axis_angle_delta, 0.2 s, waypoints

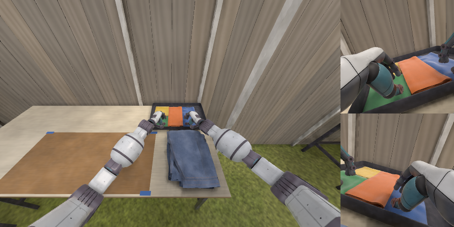R 802 -140 855, 39 39 -83, 91 0 42, 26, tips 21 35 153, 30 81 155, 6 81 154. L 801 53 857, 39 -39 -84, -91 0 -42, 27, tips 21 -35 153, 30 -81 154, 6 -81 154. Base. Head 0 42. Camera 122 0 1548, 74 0 -67, 0 -100 0

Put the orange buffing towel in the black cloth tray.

right position: 0.0 -0.1 0.6; gripper: 2.6; thumb: 0.0 0.0 0.0; index: 0.0 0.0 0.0; middle: 0.0 0.0 0.0
left position: 0.0 0.1 0.6; thumb: 0.0 0.0 0.0; index: 0.0 0.1 0.0; middle: 0.0 0.0 0.0
base: 0.0 0.0 0.0
head: 0.0 -0.1
